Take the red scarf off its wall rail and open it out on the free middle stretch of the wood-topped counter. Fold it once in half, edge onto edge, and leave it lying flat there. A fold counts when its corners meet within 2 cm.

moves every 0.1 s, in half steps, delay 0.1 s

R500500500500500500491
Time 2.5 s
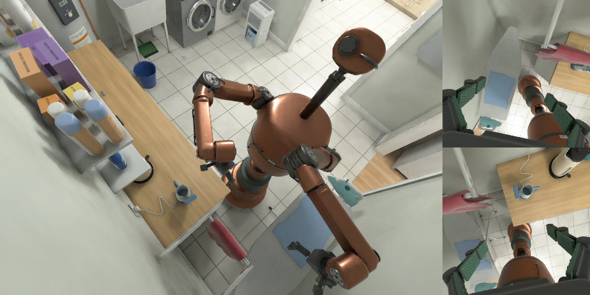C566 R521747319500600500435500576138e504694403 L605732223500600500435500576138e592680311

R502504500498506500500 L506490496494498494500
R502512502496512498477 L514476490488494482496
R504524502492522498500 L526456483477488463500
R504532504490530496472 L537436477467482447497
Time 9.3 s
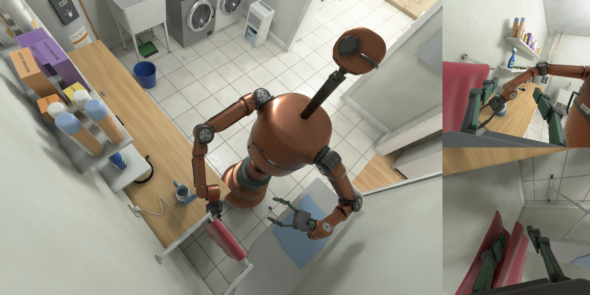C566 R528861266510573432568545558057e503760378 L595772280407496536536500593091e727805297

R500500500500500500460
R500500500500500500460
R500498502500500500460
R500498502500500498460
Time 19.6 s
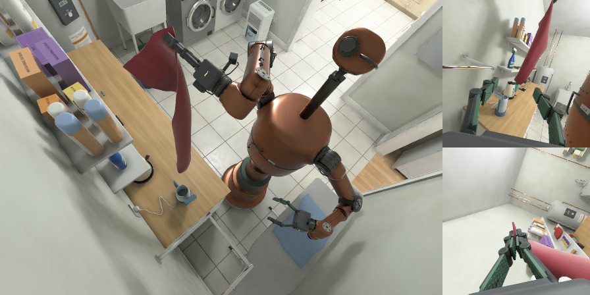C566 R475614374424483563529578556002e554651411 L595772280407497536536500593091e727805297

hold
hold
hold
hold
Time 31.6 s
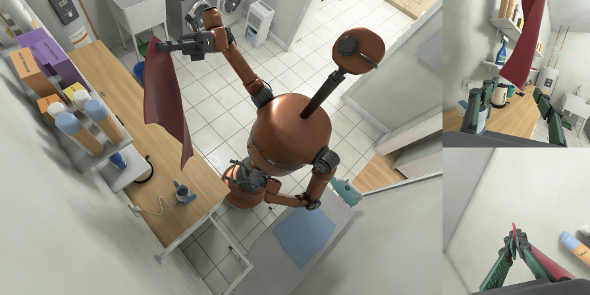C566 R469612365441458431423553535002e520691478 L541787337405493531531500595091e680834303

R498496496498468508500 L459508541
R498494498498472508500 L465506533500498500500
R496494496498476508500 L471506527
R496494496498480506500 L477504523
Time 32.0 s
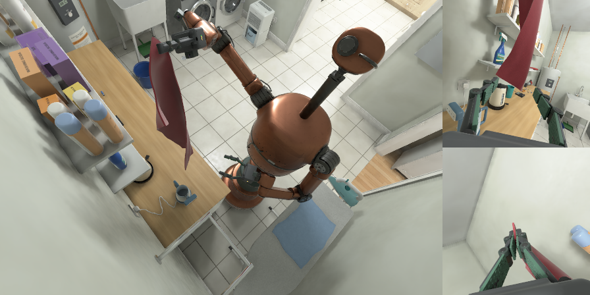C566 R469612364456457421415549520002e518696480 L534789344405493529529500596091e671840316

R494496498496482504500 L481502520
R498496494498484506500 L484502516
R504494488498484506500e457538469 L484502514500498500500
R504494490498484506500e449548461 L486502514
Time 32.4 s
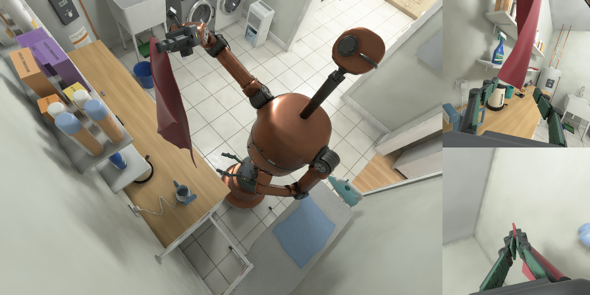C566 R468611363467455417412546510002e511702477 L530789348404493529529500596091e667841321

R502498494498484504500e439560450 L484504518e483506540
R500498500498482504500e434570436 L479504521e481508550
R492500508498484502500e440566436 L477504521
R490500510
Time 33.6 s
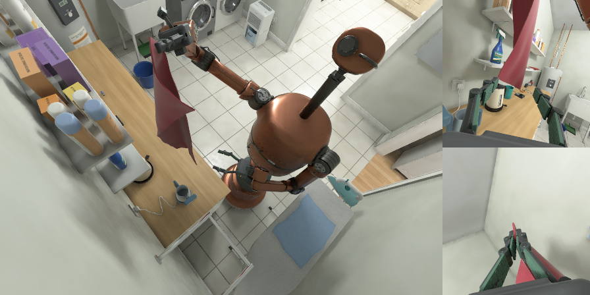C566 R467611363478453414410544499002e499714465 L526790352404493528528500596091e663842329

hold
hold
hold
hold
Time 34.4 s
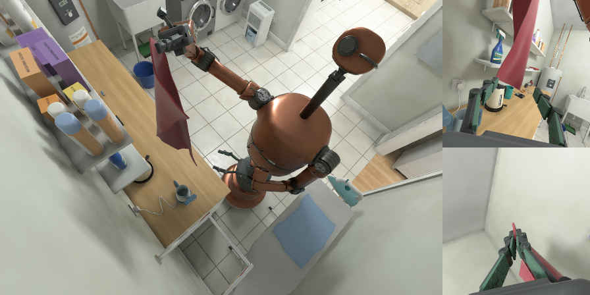C566 R467611363478453414410544499002e499715464 L526790352404493528528500596091e663842329

hold
hold
hold
hold
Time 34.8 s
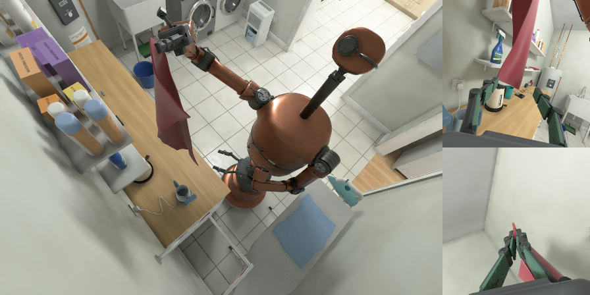C566 R467611363478453414410544499002e499715464 L526790352404493528528500596091e663842329

hold
hold
hold
hold
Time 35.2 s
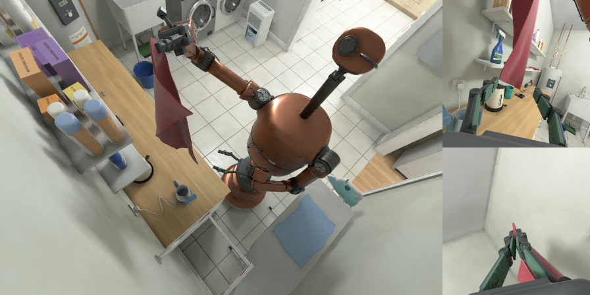C566 R467611363478453414410544499002e499715464 L526790352404493528528500596091e663842329

hold
hold
hold
hold
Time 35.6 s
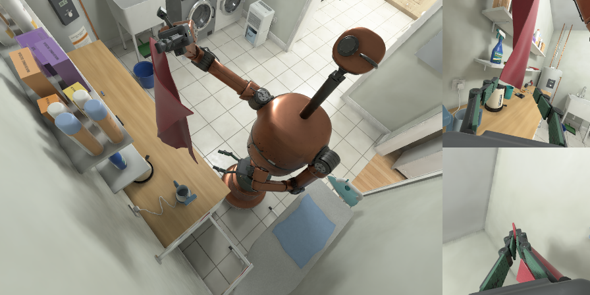C566 R467611363478453414410544499002e499715464 L526790352404493528528500596091e663842329

hold
hold
hold
hold
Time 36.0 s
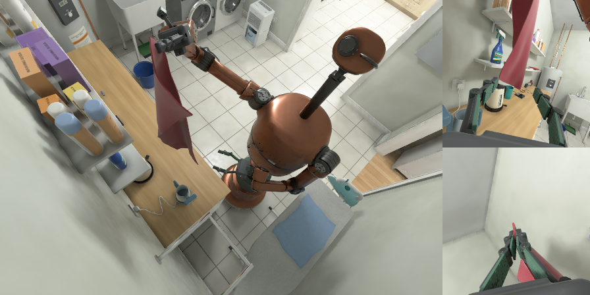C566 R467611363478453414410544499002e499715464 L526790352404493528528500596091e663842329

hold
hold
hold
hold
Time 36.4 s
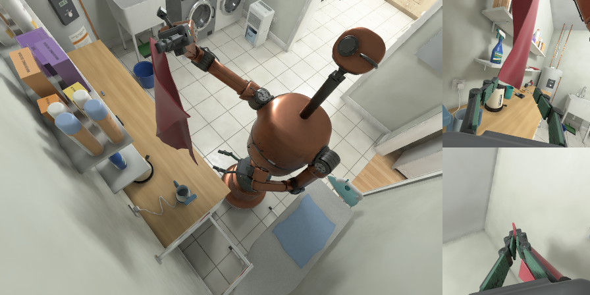C566 R467611363478453414410544499002e499715464 L526790352404493528528500596091e663842329

hold
hold
hold
hold
hold
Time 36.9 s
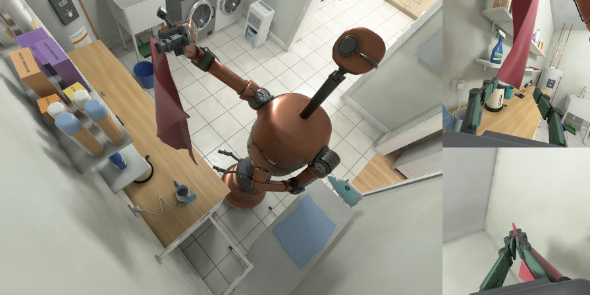C566 R467611363478453414410544499002e499715464 L526790352404493528528500596091e663842329

hold
hold
hold
hold
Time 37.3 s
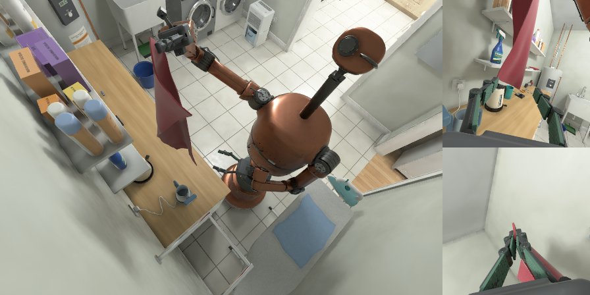C566 R467611363478453414410544499002e499715464 L526790352404493528528500596091e663842329

hold
hold
hold
L492498492500504500500
L480498483498512498497
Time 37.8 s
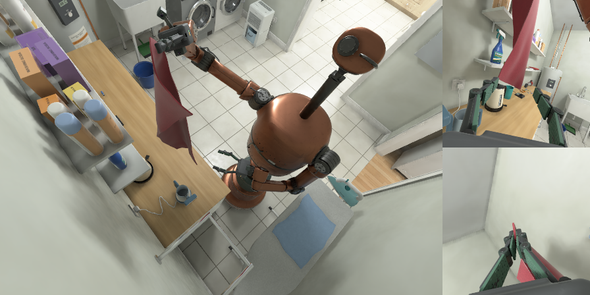C566 R467611363478453414410544499002e499715464 L526790352404493528528500596091e663842329

L465498469498522496500
L455498459496530494497
L447496451496534492500
L443494450496534492496
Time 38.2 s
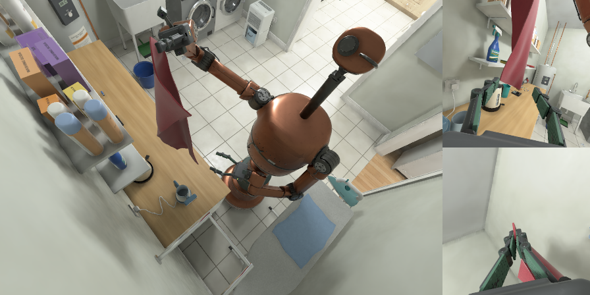C566 R467611363478453414410544499002e499715464 L521790348408495538538501592087e656839315

L439494460496532492500
L435496474496530494493
R502498502 L432498498498524496500
L432498516498518496491
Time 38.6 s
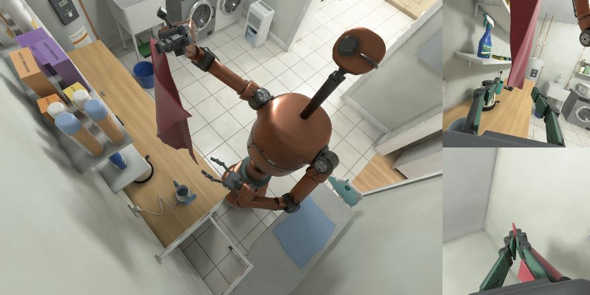C566 R467611363478453414410544499002e499715464 L511790341417501556556501583079e642831297

R502498500498498500500 L433500532498514498500
L437500536498510498494
L447502535500508498500
L459502527
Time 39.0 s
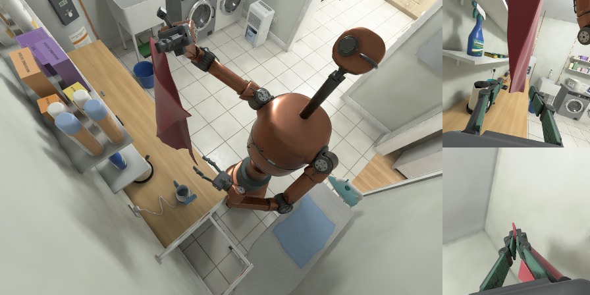C566 R467611363478453414410544498002e499715464 L500790345423503564564500577067e629826297

R502500500500500500500 L476500517500502500500
L490500508
hold
hold
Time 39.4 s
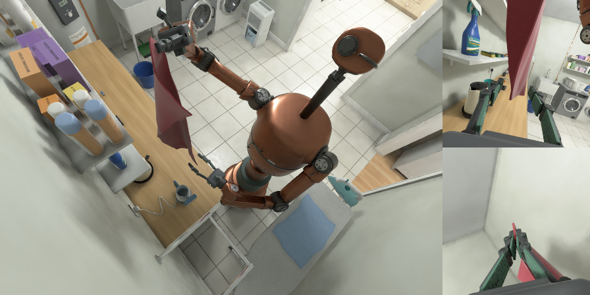C566 R467611363478453415410544498002e499715464 L494790348425503566566500575067e623824299

hold
hold
L502500500500500500460
L502498500500500500460
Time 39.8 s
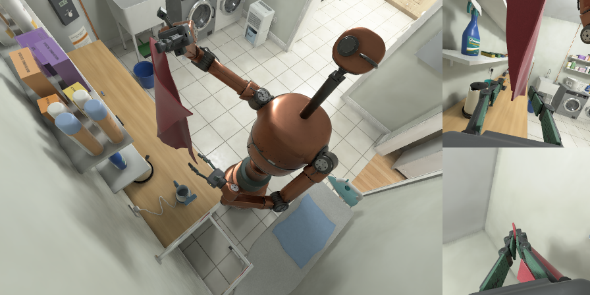C566 R467611363478453414410544499002e499715465 L494790348424503565566500576066e623824299

L502498500500500500460
L502498500500500500460
L500500500500500500460
L500500500500500500460
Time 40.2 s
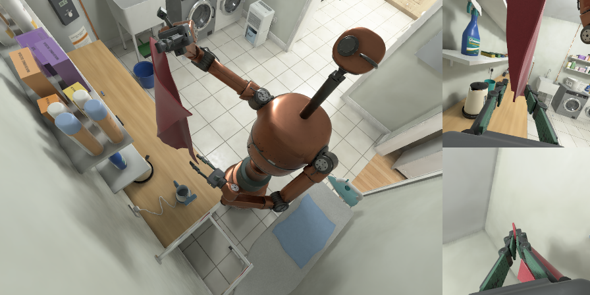C566 R467611363478453414410544499002e499715465 L494790348424503565566500576041e623824299

hold
hold
hold
hold
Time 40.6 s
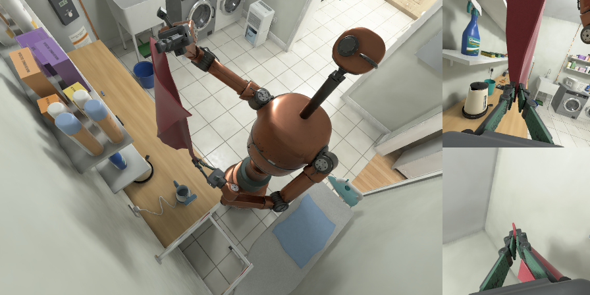C566 R467611363478453414410544499002e499715465 L494790348424503565566500576006e623824299

hold
hold
hold
hold
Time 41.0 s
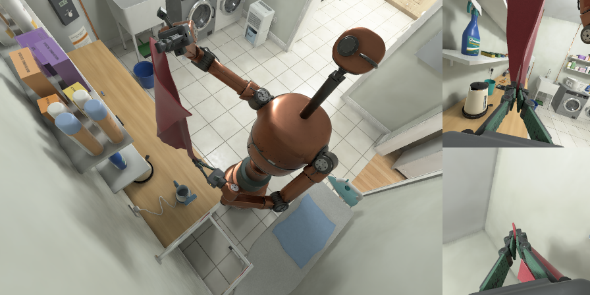C566 R467611363478453414410544499002e499715465 L494790348424503565565500576004e623824299

hold
hold
hold
hold
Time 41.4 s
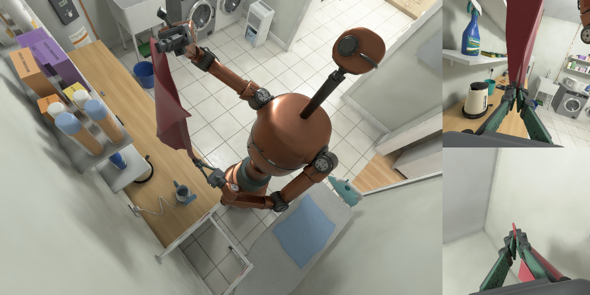C566 R467611363478453414410544499002e499715465 L494790348424503565565500576004e623824299

hold
hold
hold
hold
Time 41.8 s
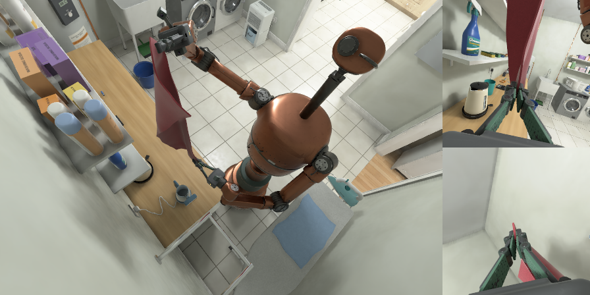C566 R467611363478453414410544499002e499715465 L494790348424503565565500576004e623824299

hold
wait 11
R500498502 L502498498
R490498516502504498500 L502494500496500498500
R473500535502508496500e508500516 L502486500492500498500
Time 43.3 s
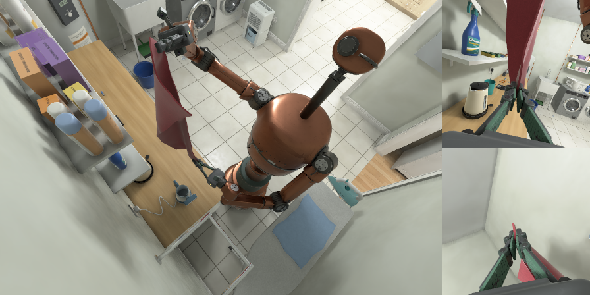C566 R467611363478453414410544499002e499715465 L494790348424503565565500576004e623824299

R452502565504514492500e515500530 L504478502488498496500
R436506588506518490500 L504472502484496496500
R419510608508524486500 L504464502480496493500
R411516620510528484500 L504458502478496493500
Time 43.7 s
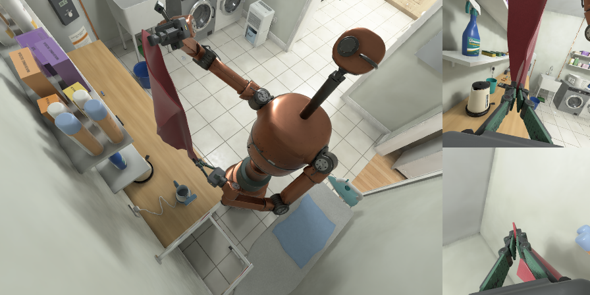C566 R460612372471456415412547506002e501715469 L494787349424508564565503576004e622821294

R407522624510530482500 L504456502476496493500
R407528624510530482500 L504456502476496493500
R409532622510532482500 L504456502476496493500
R411536620510532482500 L504454500476494493500
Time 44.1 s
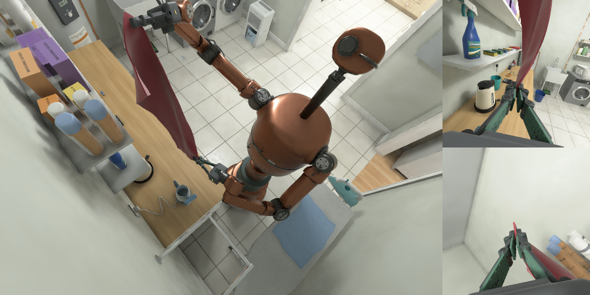C566 R445615392454464419419554522002e507713478 L495780349423519560563510577004e617812285

R415540618510532482500 L504454500476494493500
R417546616510532482500 L504454500476494493500
R419550612512532482500 L504454502476496491500
R421556610512532482500 L504454502474496491500
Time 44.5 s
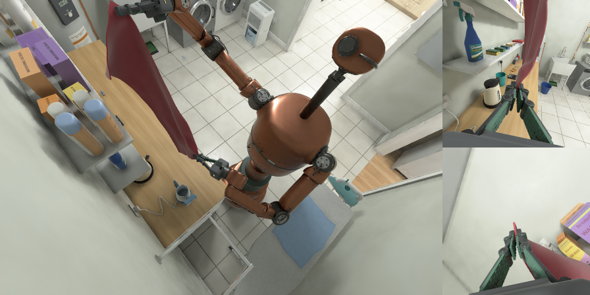C566 R430622412438473427429560538002e512712484 L495773349422530555561518577004e611801278

R423560608510532482500 L504454502474496493500
R425564604510532482500 L506456502474496493500
R429568602510532482500 L506456502476494493500
R433570596510530482500 L506454500476494493500
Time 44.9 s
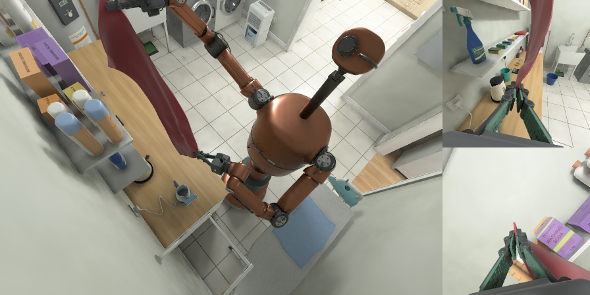C566 R415633433422486439446563555002e517712489 L496764350422542547560527575004e602786274

R435576594509530480500 L504454500476494493500
R438580590505530480500 L504454500476496493500
R440584590499532478500 L504456500476496493500
R444586587495532478500 L504456502476494493500
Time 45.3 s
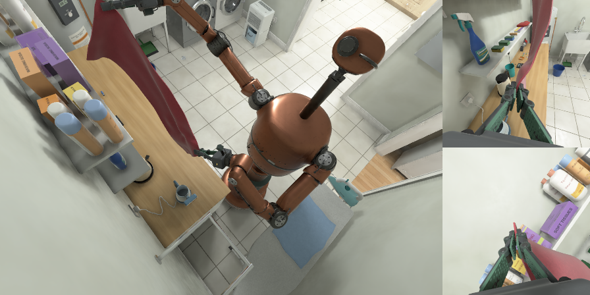C566 R405644447413495451460565564002e519712492 L496758350423550539559534573004e597776273

R448590583493532478500 L506454502474494493500
R450592579491530478500 L506454502474494493500
R452596577491530478500 L506454502476496493500
R454600573491530476500 L504454502476496491500
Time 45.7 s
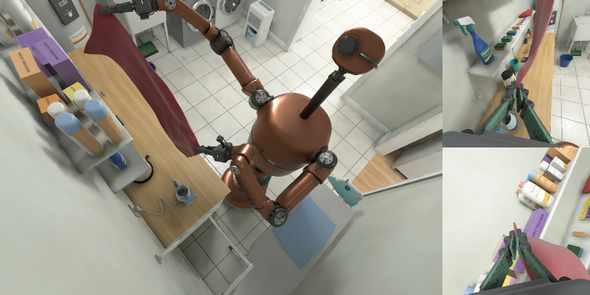C566 R395661462405506469483573567002e524711496 L497749350424559528558543569004e590759275

R458604569491532476500 L504454500476496493500
R462606565489532476500 L504452500474494493500
R466610563491532478500 L506454500474494493500
R468612559491530478500 L506454502476494493500
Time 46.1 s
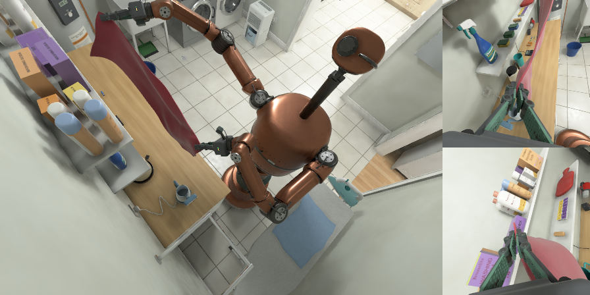C566 R387678474403518485504577563002e525711496 L497742351426565517559549564004e585745278

R473614555491530478500 L506454502476496493500
R475618551489530476500 L504454500476496493500
R479620547491532476500 L504454500476496493500
R481620544491532476500 L506454500476494493500
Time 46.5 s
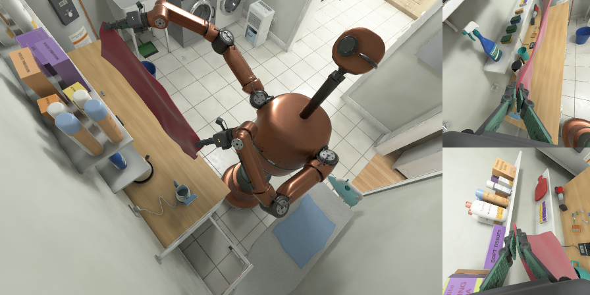C566 R382695482404528499522579557002e525711496 L498735351428569507559554560004e583735282

R487616538491530478500 L506456502476494493500
R489608532491526480500 L506460502478496495500
R495588524492522484500 L504468500482498496500
R498566516494516488500 L504474498486498498500
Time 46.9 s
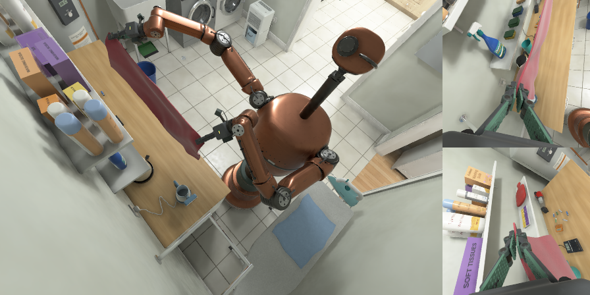C566 R379715489409540513541578547002e522714495 L498728351431573496560559554004e581723288

R500540508498510492500 L504484498
R502518502498506494500
hold
hold
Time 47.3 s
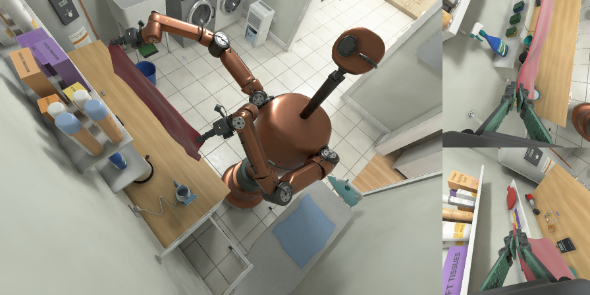C566 R379724491412545518548577542002e520715494 L499725351432573491560562551004e581718291

hold
hold
hold
hold
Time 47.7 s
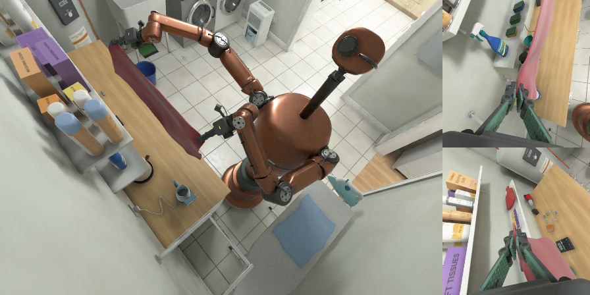C566 R379724491413546518549577542002e520715494 L499725352432573491560562551004e581718291

R502496498 L504498498
hold
hold
hold
